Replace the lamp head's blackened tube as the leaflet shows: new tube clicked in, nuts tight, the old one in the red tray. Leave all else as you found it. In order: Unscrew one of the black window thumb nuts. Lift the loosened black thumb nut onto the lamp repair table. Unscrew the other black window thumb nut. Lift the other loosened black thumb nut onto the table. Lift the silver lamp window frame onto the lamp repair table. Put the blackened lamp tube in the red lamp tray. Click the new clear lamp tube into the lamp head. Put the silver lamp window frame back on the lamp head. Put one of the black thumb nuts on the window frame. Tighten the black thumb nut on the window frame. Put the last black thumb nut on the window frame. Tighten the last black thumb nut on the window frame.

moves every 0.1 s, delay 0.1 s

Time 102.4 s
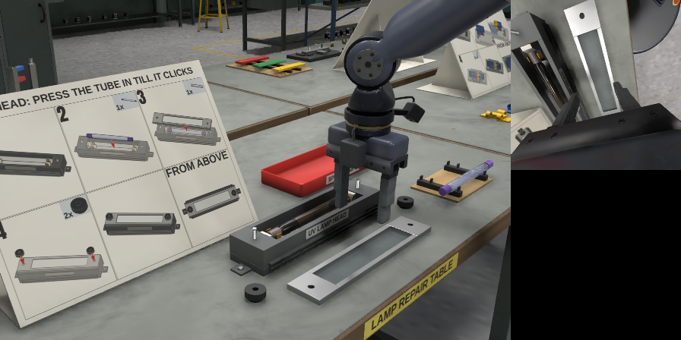C522 R539597452500600500570500429062e598483429

R481500519500500500493
R481500519
R481500519500500500493
R482501518
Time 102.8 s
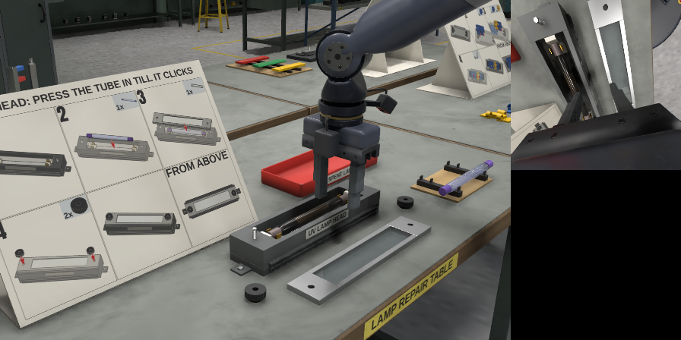C522 R531597461500600500570500429048e592487434

R483504516500500500493
R487507513
R492509508501500500493
R497511504
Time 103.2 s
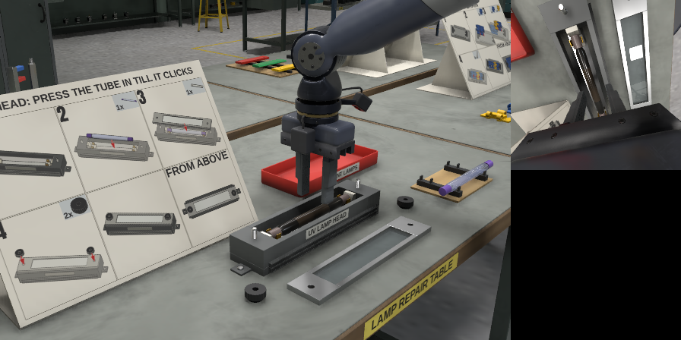C522 R524599467500600500570499429034e586492437

R500510501500500501494
R501508501
R501504500
hold
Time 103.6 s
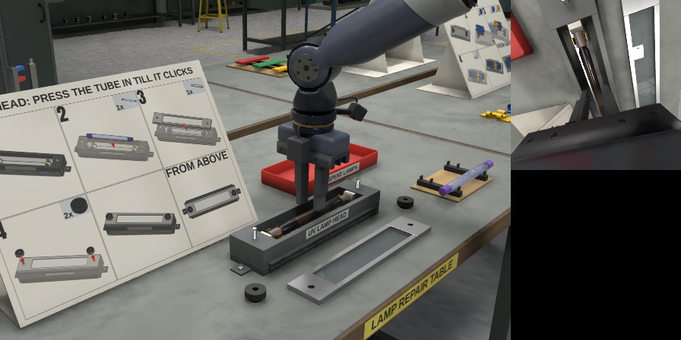C522 R524603468500600500570500429025e584493438

hold
hold
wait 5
R501502500
R501504499
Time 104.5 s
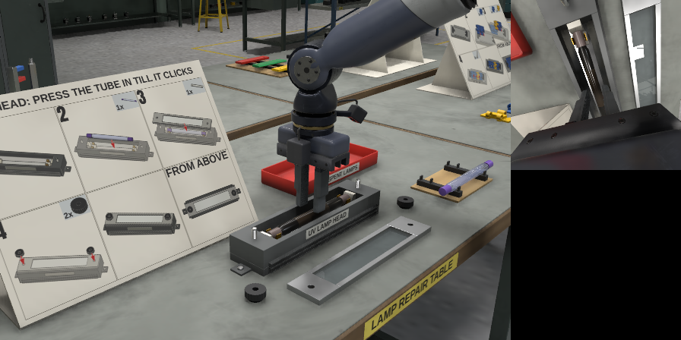C522 R524604468500600500570500429025e584493438

R502504499
R502504499
R501506500
R500508500
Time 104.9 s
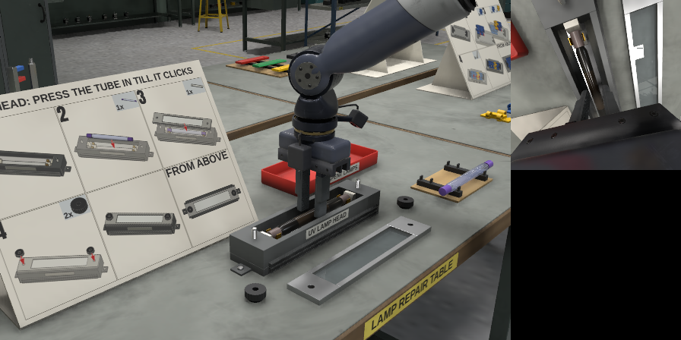C522 R524606467500600500570500429025e583494439

R500509500
R501508500
R501505500
hold
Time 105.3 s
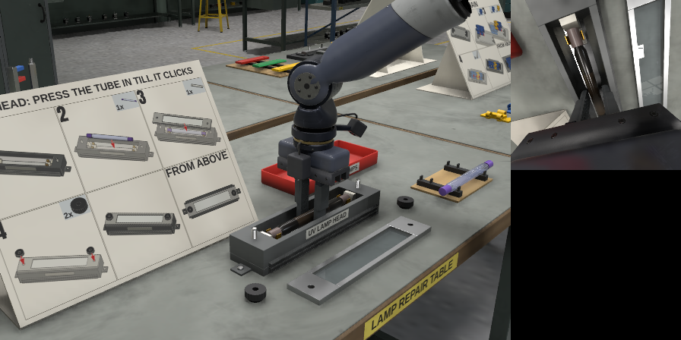C522 R524609467500600500570500429025e582495439

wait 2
R501499500500500500495
hold
R501499500500500500495
R501499500500500500495
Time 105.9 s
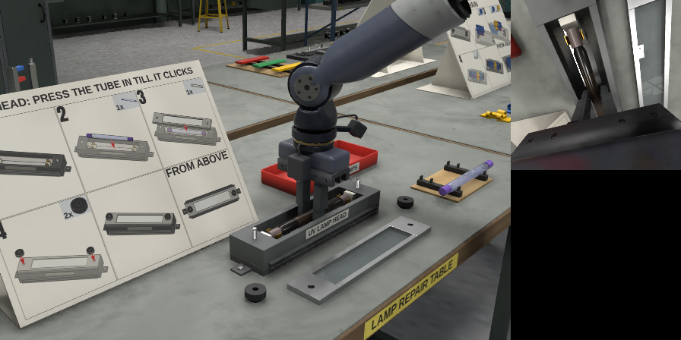C522 R524609467500600500570500429020e582495439

hold
R501500499500500500495
hold
R501500499500500500495
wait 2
R502498499
R502496499
R502494499
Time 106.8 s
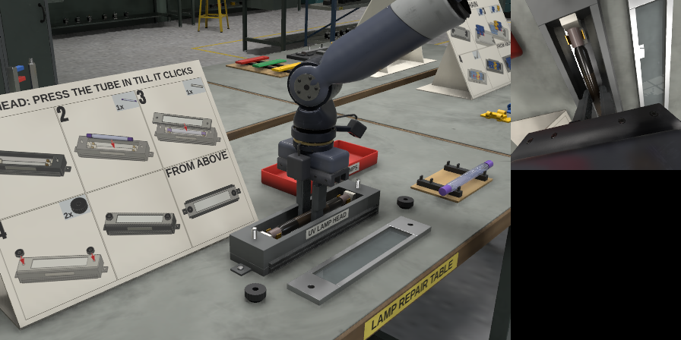C522 R524609468500600500570500429017e582495439

R501493499
R500496500
R500496500
R501496500
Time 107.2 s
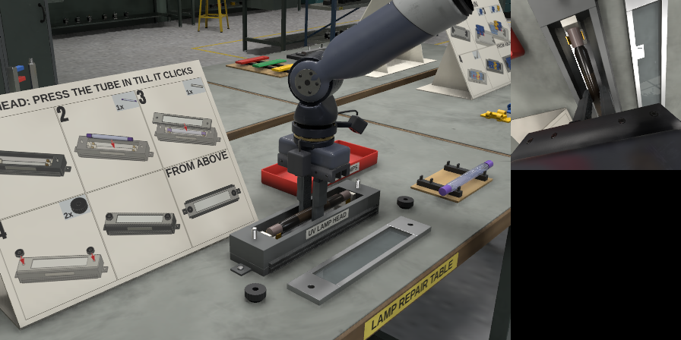C522 R524607467500600500570500429017e583494439

R501496500
R501496500
R500495500
R500493501
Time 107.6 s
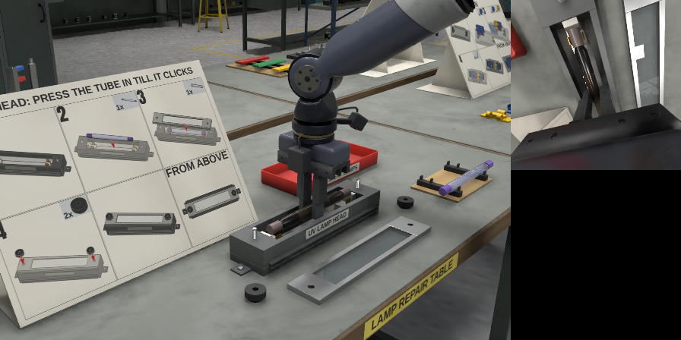C522 R524606467500600500570500429017e584494439

R501492501
R501492500
R501492499
hold
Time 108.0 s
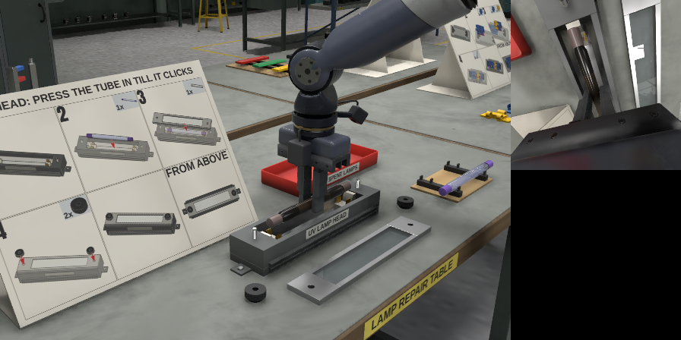C522 R524603467500600500570500429017e585493438

R501498500
hold
hold
R501492500
R501486501
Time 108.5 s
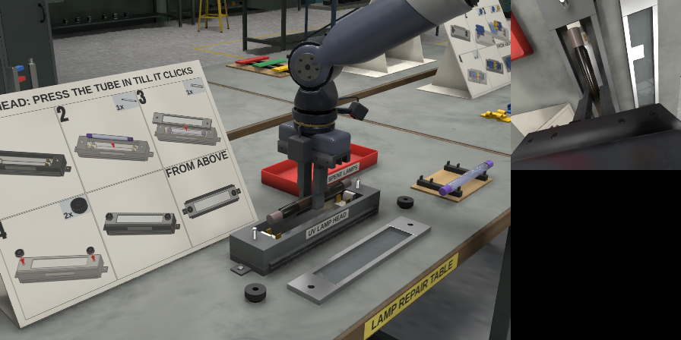C522 R524601467500600500570500429017e586492438

R502484508
R503486516
R505492524
R506498529
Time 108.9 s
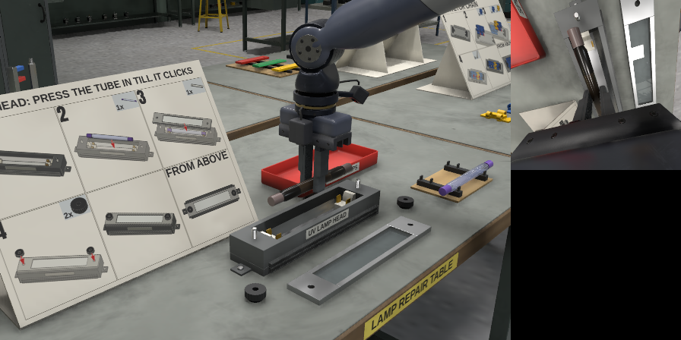C522 R525595474500600500570500429017e588491439

R507500533
R507500534
R507500535
R507500535
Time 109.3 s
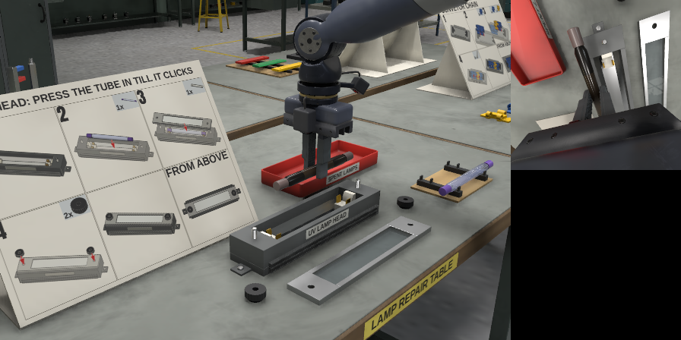C522 R528596488500600500570500429017e588494447

R507500534
R506500534
R506500534
R506501533
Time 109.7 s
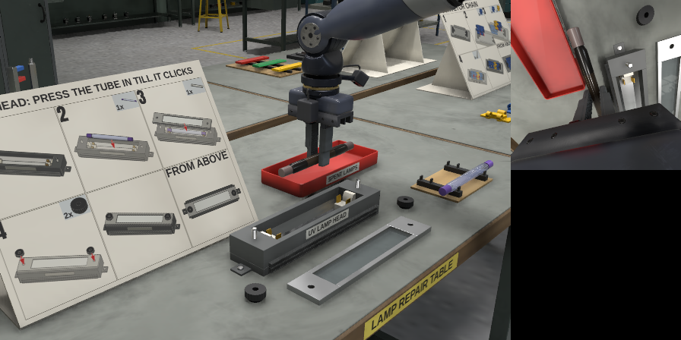C522 R531596503500600500570500429017e588498454

R506501533
R507501533
R507501534
R506501534
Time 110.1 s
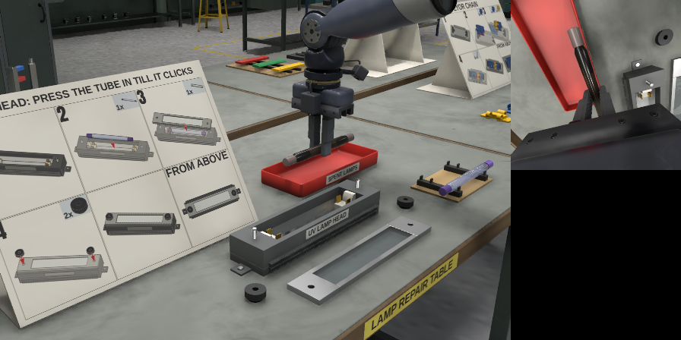C522 R534597518500600500570500429017e588504462

R505501534
R505502533
R505508527
R505516519
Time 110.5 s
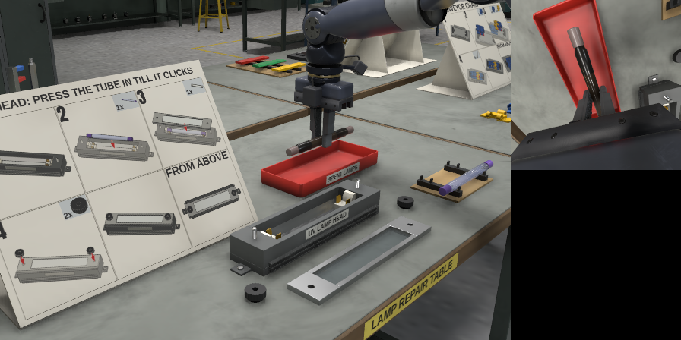C522 R536599532500600500570500429017e587512470

R503520511
R502521504
R501519500
R500518499
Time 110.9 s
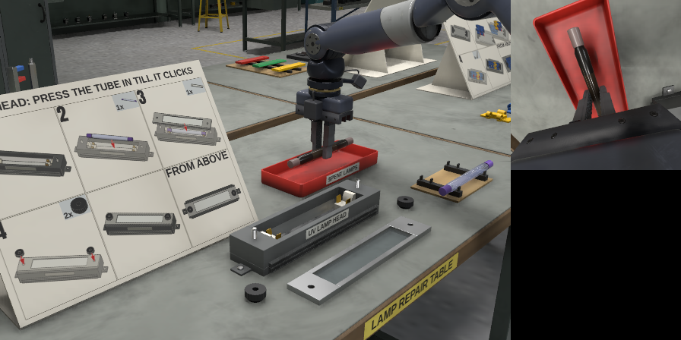C522 R537608535500600500570500429017e586517474

R500514499
R500511499
R501508500
R501505500
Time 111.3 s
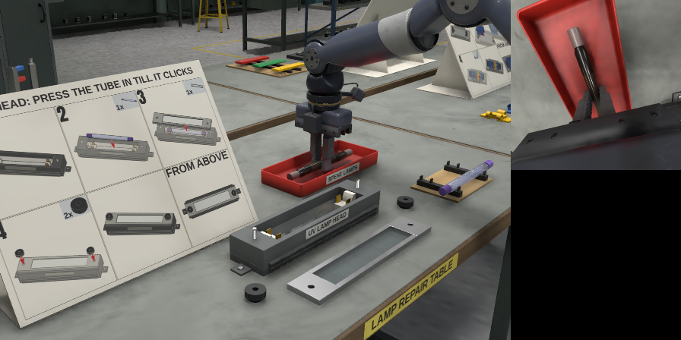C522 R537614535500600500570500429017e585519475

R501501499
hold
hold
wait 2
R501499500500500500515
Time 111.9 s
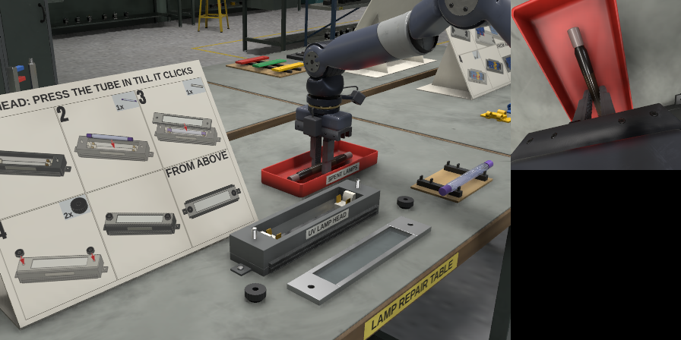C522 R537614535500600500570500429017e585519475

hold
hold
hold
hold
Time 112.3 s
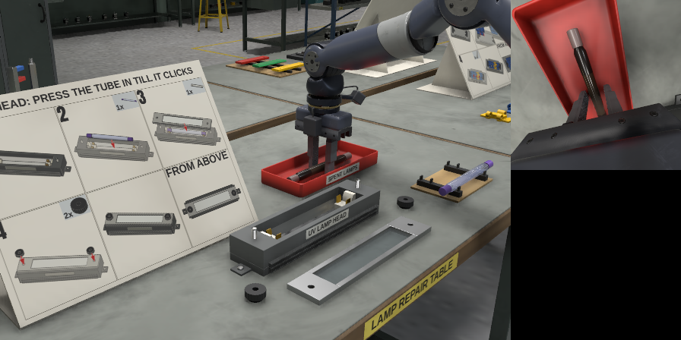C522 R537614535500600500570500429032e585519475

hold
hold
R501492499
R501485499
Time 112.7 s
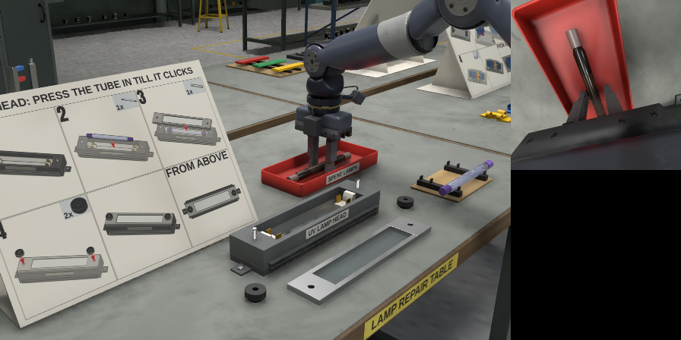C522 R537613535500600500570500429032e585519475

R501478499
R502476499
R508473498
R516474495
